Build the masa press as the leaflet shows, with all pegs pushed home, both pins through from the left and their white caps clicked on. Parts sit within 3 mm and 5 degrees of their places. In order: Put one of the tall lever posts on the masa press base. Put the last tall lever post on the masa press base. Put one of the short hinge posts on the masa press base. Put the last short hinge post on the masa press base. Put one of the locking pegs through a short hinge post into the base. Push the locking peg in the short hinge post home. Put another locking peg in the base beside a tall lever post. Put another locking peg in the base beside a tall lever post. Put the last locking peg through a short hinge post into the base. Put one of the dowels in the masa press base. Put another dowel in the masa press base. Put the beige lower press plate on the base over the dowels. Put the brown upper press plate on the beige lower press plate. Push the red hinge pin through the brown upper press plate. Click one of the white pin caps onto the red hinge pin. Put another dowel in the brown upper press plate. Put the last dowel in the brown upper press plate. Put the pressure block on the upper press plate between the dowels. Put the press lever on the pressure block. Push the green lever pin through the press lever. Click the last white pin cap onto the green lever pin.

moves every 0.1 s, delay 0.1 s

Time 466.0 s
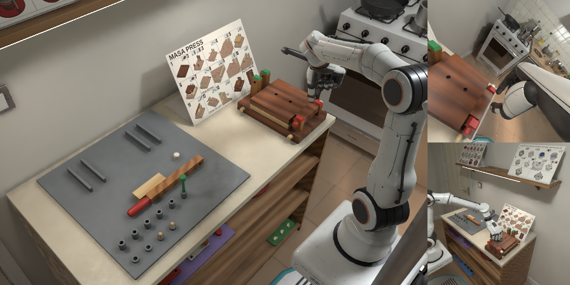C545 R596725541502600494566503575014t521542677i522591678m509562605r486557594l470555584e609627424

R497505496501505498500
hold
hold
hold
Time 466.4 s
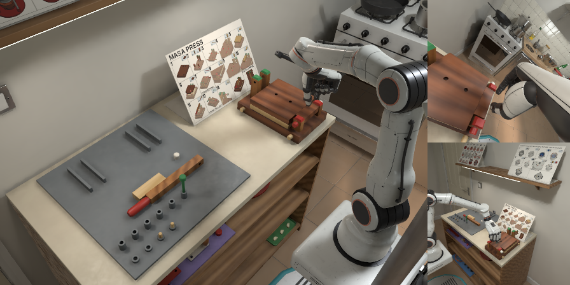C545 R595727540504600496571500571014t521542677i522591678m509562605r486557594l470555584e608627425

hold
hold
R502500500
hold
hold
